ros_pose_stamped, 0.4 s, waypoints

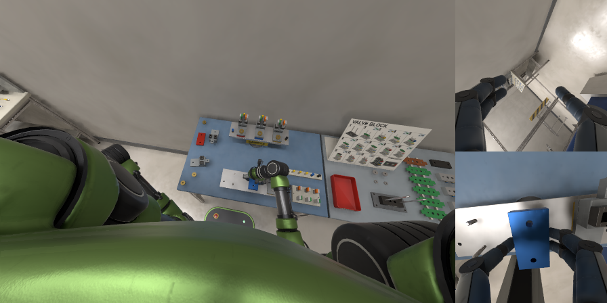R 347 -92 108, 0 -1 -100, 0 -100 1, 48, tips 0 -32 144, 12 33 146, -12 33 146. L 240 569 334, 35 74 -58, -76 -13 -64, 79, tips 0 49 146, 12 -47 147, -12 -47 147. Base. Camera 92 12 958, 43 8 -90, 19 -98 0
right_pose: {position: {x: 0.3465, y: -0.0919, z: 0.1077}, orientation: {x: 1.000, y: 0.002, z: 0.000, w: 0.007}}
right_gripper: {position: 0.0479}
right_thumb: {thumb_x: 0.0000, thumb_y: -0.0321, thumb_z: 0.1443}
right_index: {index_x: 0.0115, index_y: 0.0329, index_z: 0.1462}
right_middle: {middle_x: -0.0115, middle_y: 0.0330, middle_z: 0.1461}
left_pose: {position: {x: 0.2400, y: 0.5689, z: 0.3342}, orientation: {x: -0.751, y: 0.473, z: 0.054, w: 0.458}}
left_gripper: {position: 0.0794}
left_thumb: {thumb_x: 0.0000, thumb_y: 0.0490, thumb_z: 0.1460}
left_index: {index_x: 0.0115, index_y: -0.0475, index_z: 0.1469}
left_middle: {middle_x: -0.0115, middle_y: -0.0475, middle_z: 0.1469}
base: {forward: 0.0000, left: 0.0000, turn_left: 0.000}

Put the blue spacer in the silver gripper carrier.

right_pose: {position: {x: 0.3452, y: -0.0911, z: 0.0970}, orientation: {x: 1.000, y: 0.002, z: 0.000, w: 0.006}}
right_gripper: {position: 0.0334}
right_thumb: {thumb_x: 0.0000, thumb_y: -0.0084, thumb_z: 0.1374}
right_index: {index_x: 0.0115, index_y: 0.0131, index_z: 0.1412}
right_middle: {middle_x: -0.0115, middle_y: 0.0122, middle_z: 0.1411}
left_pose: {position: {x: 0.2401, y: 0.5689, z: 0.3341}, orientation: {x: -0.751, y: 0.473, z: 0.054, w: 0.458}}
left_gripper: {position: 0.0798}
left_thumb: {thumb_x: 0.0000, thumb_y: 0.0493, thumb_z: 0.1460}
left_index: {index_x: 0.0115, index_y: -0.0478, index_z: 0.1469}
left_middle: {middle_x: -0.0115, middle_y: -0.0478, middle_z: 0.1469}
